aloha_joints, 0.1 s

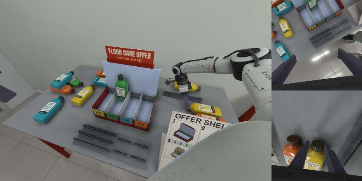R joints 87 60 -124 64 97 -84 -43, 361 -565 38, -44 -16 -88, 67 -72 -20, 45. L joints 113 38 -77 88 112 -102 -9, 469 139 438, 10 -24 -97, -92 -38 0, 128. Torso joints 397. Base. Head -30 43. Camera 142 -42 591, 63 -37 -68, -50 -87 0
[1.972, 0.655, -1.339, 1.540, 1.954, -1.781, -0.156, 1.00, 1.526, 1.042, -2.162, 1.109, 1.692, -1.470, -0.749, 0.35, 0.397, 0.000, 0.000, 0.000, -0.524, 0.752]

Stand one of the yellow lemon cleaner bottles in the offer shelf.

[1.972, 0.655, -1.339, 1.540, 1.954, -1.781, -0.156, 1.00, 1.501, 1.046, -2.160, 1.108, 1.689, -1.445, -0.749, 0.35, 0.397, 0.000, 0.000, 0.000, -0.525, 0.752]
